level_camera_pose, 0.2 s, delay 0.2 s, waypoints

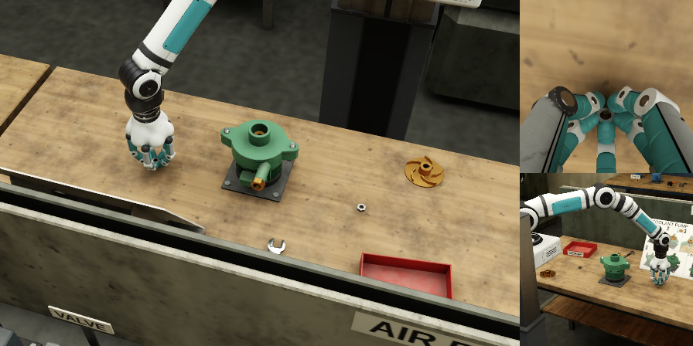R -238 1067 945, 0 100 0, 48 0 -88, 12, tips 0 -16 147, 14 -4 146, 8 11 147, -8 11 146, -14 -5 148. Base. Camera 1090, 1 76 65, 100 -1 0
R441767486500600500548500412012t500500500i500500500m500500500r500500500l500500500 B500500500

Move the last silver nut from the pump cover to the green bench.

R441769486500600500548500412000t500512493i486499493m496492495r504491495l514502493
